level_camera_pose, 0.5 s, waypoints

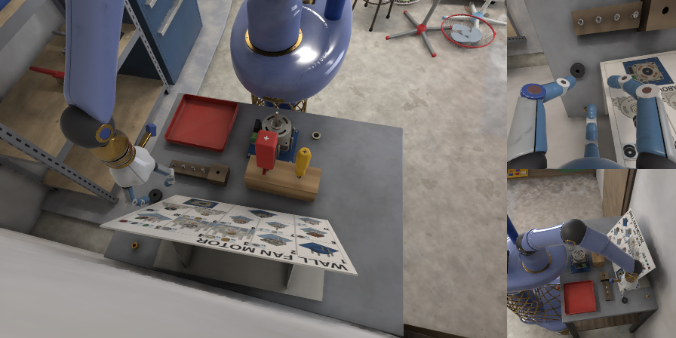R -277 581 240, 0 100 0, 65 -1 -76, 55, tips 0 -35 147, 31 18 146, -31 18 147. Base. Camera 688, -4 90 43, 100 5 0
R431645310500600500565499424055t500500500i500500500m500500500 B500500500

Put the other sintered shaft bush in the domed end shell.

R423649302499600499588500452027t500514500i487493500m513493500
